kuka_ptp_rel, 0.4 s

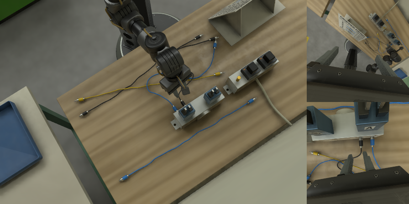R joints -3 -2 23 115 6 -96 -10, 398 -407 79, 24 -9 -97, -34 -94 0, 30. L joints 147 -3 -122 93 -49 55 -169, 457 1 571, 0 0 -100, 0 -100 0, 110. Torso joints 941. Base. Camera 535 -691 1111, -19 18 -96, 87 48 -8

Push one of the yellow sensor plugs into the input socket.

R: PTP_REL {A1 -0.23, A2 -2.19, A3 -3.03, A4 0.96, A5 -1.43, A6 -0.14, A7 -7.53}
L: PTP_REL {A1 0.03, A2 0.12, A3 0.05, A4 0.17, A5 0.01, A6 -0.08, A7 0.05}
